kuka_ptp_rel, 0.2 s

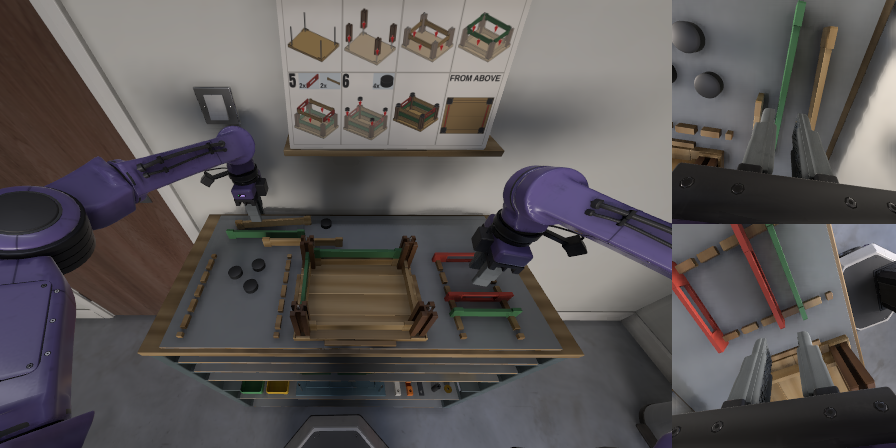R joints 131 77 60 125 -39 -114 7, 401 -303 157, 0 1 -100, -97 23 0, 29. L joints 111 27 57 64 -34 -94 -34, 629 215 111, 0 -1 -100, 100 -2 0, 20. Torso joints 755. Base. Camera 131 -1 591, 69 -1 -72, -1 -100 0

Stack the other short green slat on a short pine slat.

R: PTP_REL {A1 -1.01, A2 5.16, A3 -1.15, A4 1.88, A5 -3.51, A6 -0.81, A7 -6.41}
R: GRIP(29.8)
L: PTP_REL {A1 -0.07, A2 -0.05, A3 0.01, A4 -0.14, A5 0.03, A6 -0.02, A7 -0.07}
